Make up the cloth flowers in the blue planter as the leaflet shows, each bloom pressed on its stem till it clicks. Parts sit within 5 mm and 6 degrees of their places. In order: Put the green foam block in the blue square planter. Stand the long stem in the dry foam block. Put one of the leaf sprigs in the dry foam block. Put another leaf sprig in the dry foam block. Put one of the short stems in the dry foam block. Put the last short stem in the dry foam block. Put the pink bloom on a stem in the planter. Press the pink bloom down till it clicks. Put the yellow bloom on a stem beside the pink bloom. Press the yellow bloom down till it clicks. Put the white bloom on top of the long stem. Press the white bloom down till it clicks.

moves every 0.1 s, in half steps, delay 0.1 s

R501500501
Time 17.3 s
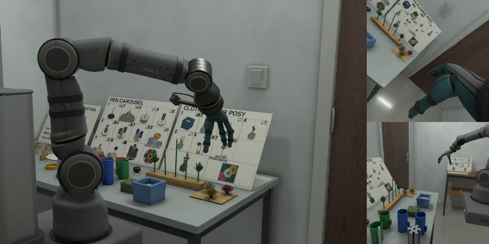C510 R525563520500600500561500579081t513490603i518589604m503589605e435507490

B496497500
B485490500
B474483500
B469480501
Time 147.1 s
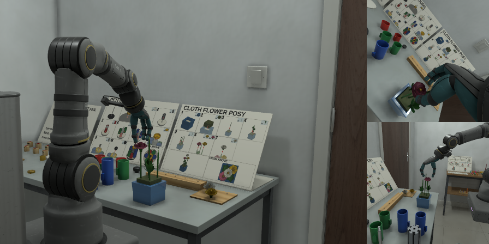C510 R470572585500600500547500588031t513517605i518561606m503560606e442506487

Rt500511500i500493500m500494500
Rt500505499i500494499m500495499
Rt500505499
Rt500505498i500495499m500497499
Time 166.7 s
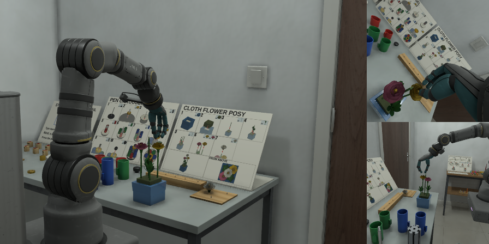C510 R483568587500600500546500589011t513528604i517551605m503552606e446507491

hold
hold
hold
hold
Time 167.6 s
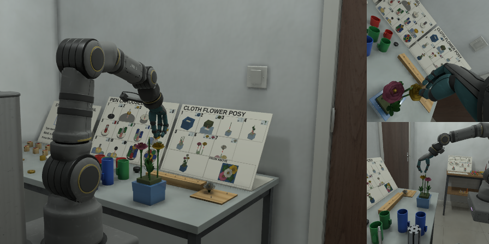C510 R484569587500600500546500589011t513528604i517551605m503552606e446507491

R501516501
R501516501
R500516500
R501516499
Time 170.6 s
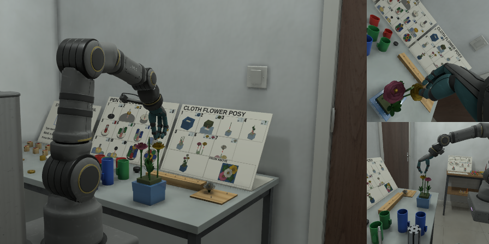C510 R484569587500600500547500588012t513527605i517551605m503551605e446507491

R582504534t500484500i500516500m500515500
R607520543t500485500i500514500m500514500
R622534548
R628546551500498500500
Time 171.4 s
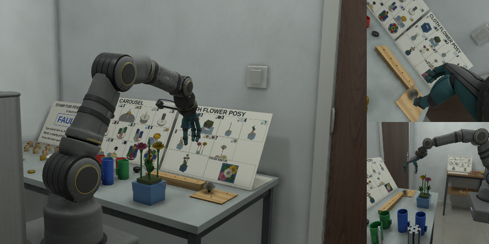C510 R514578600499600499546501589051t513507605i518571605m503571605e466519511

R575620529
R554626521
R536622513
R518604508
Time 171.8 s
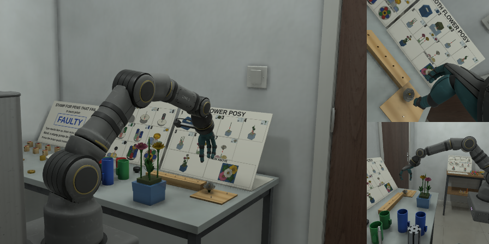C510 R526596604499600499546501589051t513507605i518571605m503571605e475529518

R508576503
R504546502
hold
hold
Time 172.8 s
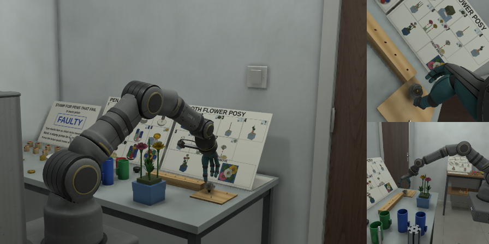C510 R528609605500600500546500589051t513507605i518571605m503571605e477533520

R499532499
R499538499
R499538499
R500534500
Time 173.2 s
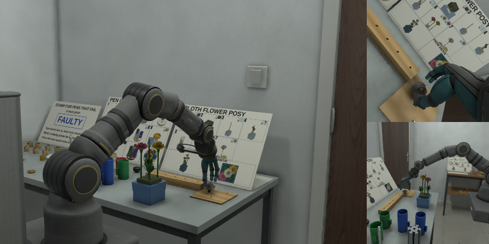C510 R527614605500600500546500589051t513507605i518571605m503571605e478535521

R500522500
hold
hold
hold
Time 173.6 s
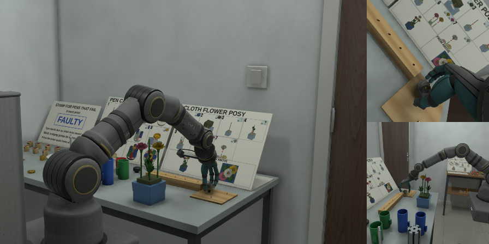C510 R527617605500600500546500589051t513507605i518571605m503571605e478536522

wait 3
Rt500504500i500495500m500495500
hold
Ri500495500m500495500
Rt500504500i500495500m500495500
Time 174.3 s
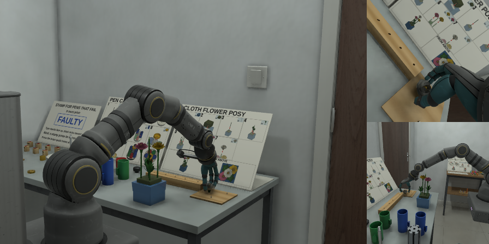C510 R527617605500600500546500589043t513510605i517566605m503566605e478536522

Rt500504500i500495500m500495500
Rt500504500i500495500m500495500
Rt500499500i501500500m500495500
Rt500502500i500499500m500500499
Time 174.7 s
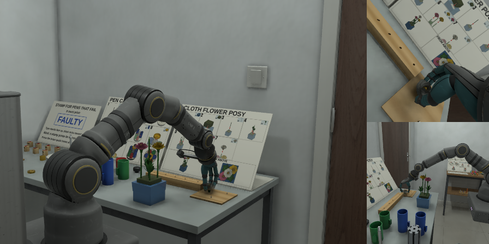C510 R527617605500600500546500589037t513512605i518562605m503561606e478536522

Rm500501500
Rt500504499i500498500
Rm500499500
hold
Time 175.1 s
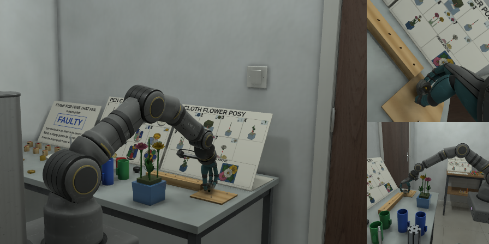C510 R527617605500600500546500589037t513512605i518562606m503562606e478536522

hold
R501484499
R500466500
R499434499
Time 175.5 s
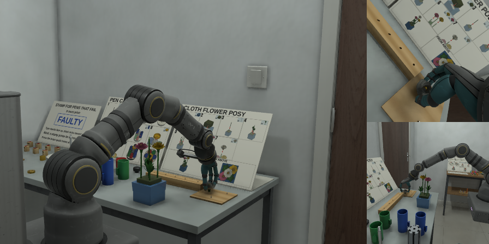C510 R527615605500600500546500589036t513513604i518562606m503561605e478535522

R492408497
R478382490
R461368484
R439366477
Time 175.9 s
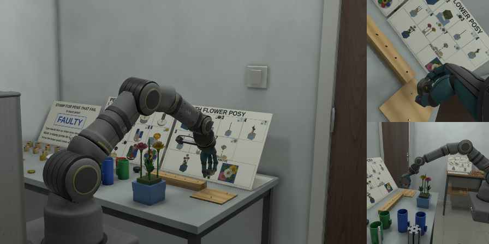C510 R525600604500600500546500589036t513513604i518562606m503561605e474528518

R418374469
R401386463
R389398458
R382404453
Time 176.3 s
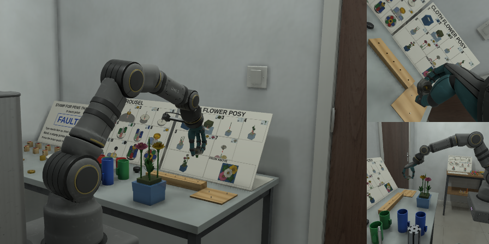C510 R511582599500600500546500589036t513513604i518562606m503561605e463516509

R378408455
R376408453
R379412453
R383420455
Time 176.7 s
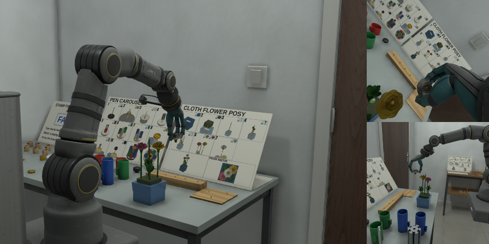C510 R493568593500600501546499589036t513513604i518562606m503561605e451509498

R393436460
R417462468
R442488477
hold
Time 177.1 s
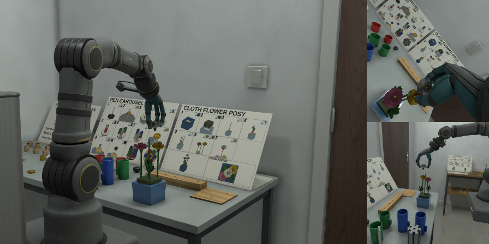C510 R478560587500600500546500589036t513513604i518562606m503561605e444506489

R485504495
hold
hold
hold
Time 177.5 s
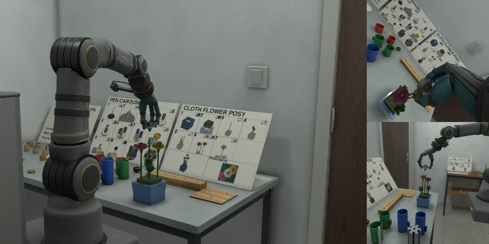C510 R476561587500600500546500589036t513513604i518562606m503561605e443506488

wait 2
R503500500496500501500
R503502500490500504500
R503504500484500506500
R503504500480500510500
R503504500480500510500
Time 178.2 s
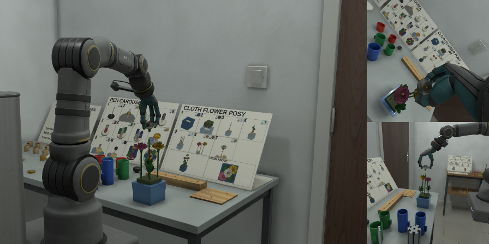C510 R476561586497600494546507588036t513513604i518562606m503561605e445507490

R504504499484500509500
R503502500490500507500
hold
hold
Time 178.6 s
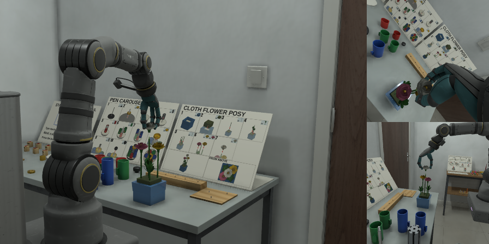C510 R476562586493599487546515588036t513513604i518562606m503561605e446507494

hold
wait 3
R503506500
R503512500
R503516500i500498500
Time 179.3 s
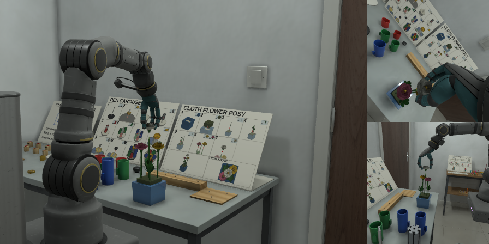C510 R476562586493599486546516588036t513513604i518562606m503561605e447507494

R501514499
R501512499
R501512499
R501512499
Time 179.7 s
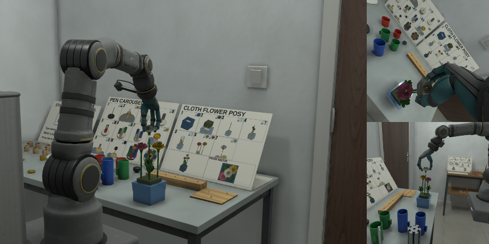C510 R476564586493599486546516588036t513513604i518561606m503561605e447507494

R503512500
hold
hold
hold
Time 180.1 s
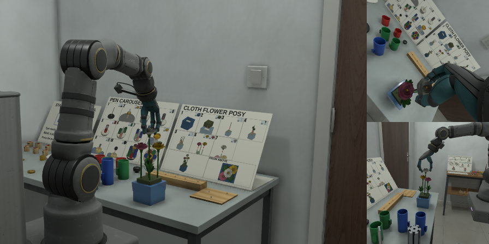C510 R477566586493599486546515588036t513513604i518561606m503561605e447507494

hold
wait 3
Rt500501500i500499500
Rt501500500i500499500
Rt500499500i500501500m500501500
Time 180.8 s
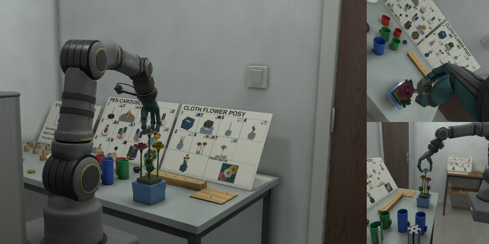C510 R477566586493599486546515588036t513513604i518561606m503561605e447507494

Rt500498500i500502500m500502500
Rt500497500i500503500m500503500
Rt500497500i500504500m500504500
Rt500496500i500507500m500507500
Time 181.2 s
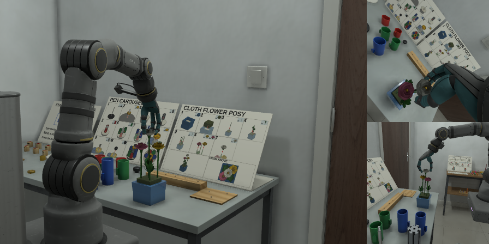C510 R477566586493599486546515588042t513510604i518565606m503564605e447507494

Rt500498500
hold
hold
R501496499501500499500t500501500
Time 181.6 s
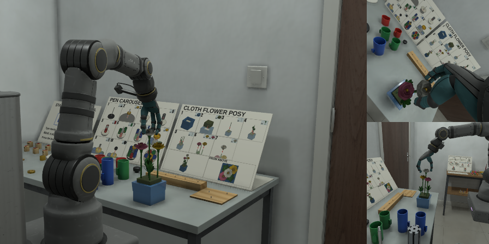C510 R477566586493599486546515588049t513508604i518570606m503570605e447507494

R501490499506500497500
R500482497512500495500
R500476497519500491500
R499472499520500490500
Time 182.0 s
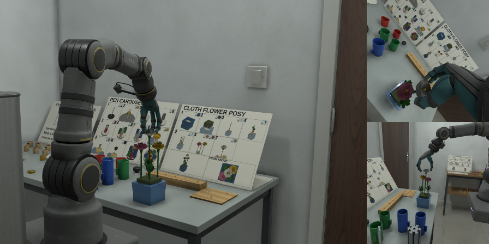C510 R477564586495599491546510588048t513509604i518570606m503570605e445507492

R497474497519500491500
R499480499515500492500
hold
hold
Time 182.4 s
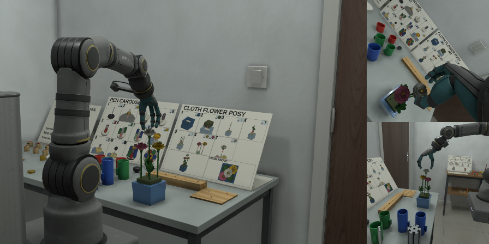C510 R476561586500600499546501589048t513509604i518570606m503570605e443506488

hold
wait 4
Rt500506500i500495499m501494500
Rt500512500i500490499m501489500
Rt500512500i500488500m500488500
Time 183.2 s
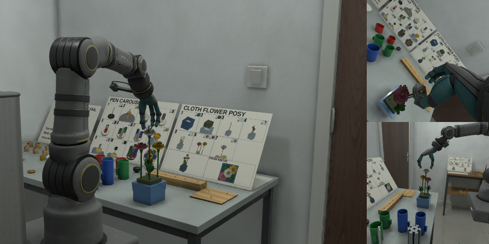C510 R476561586500600500546500589042t513512604i518567605m504567605e443506487

Rt500511500i500488500m500488500
Rt500509500i500490500m500495500
Rt500502500i500495500m500494500
Rt500503500i500497500
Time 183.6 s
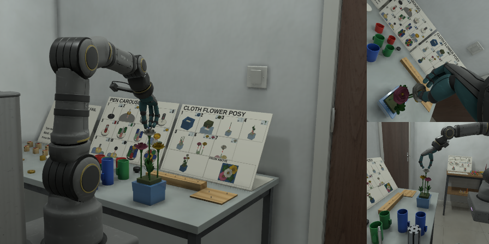C510 R476561586500600500546500589016t513525604i518553605m504555606e443506487

Rt500502499i499498499m500499499
Rt501511497i499492498m500497498
Rt500501500i500499500m500499500
Rt500506498i500496499m500497499
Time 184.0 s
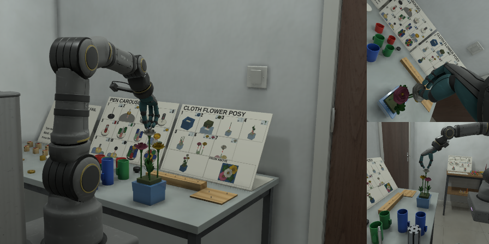C510 R476561586500600500546500589006t513531603i517548604m504551604e443506487

Rt501512496i500493497m500495499
R503500497t499497501i500503501m500501501
R503504494
R505506493m500503501
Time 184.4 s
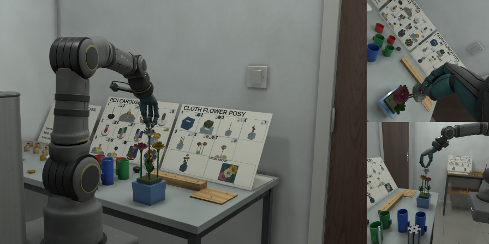C510 R476561586500600500546500589002t513533603i518548604m504549605e443506487

R503510494
R503510497
R501510499
R503510500
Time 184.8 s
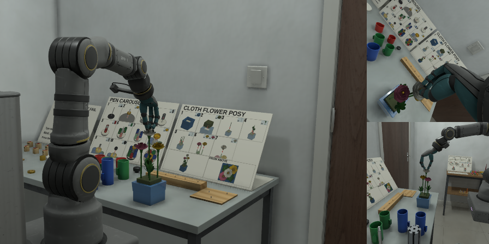C510 R477562585500600500546500589010t512528604i518551605m504550605e443506487

R503510500
R503512500
R501500501m500501501
Rt501500501
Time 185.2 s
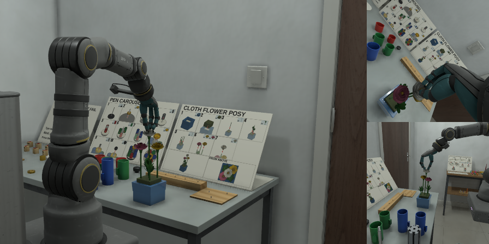C510 R477562585501600500546499589011t512527604i518551605m504550604e443506487

R501500501
Rm500502501
Rt500501500
hold
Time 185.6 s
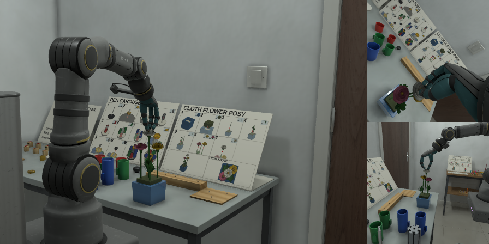C510 R477562585500600500546500589011t513528605i518551605m504551605e443506487

hold
R501498499
R501496499
R501488499
R501482501t500499499
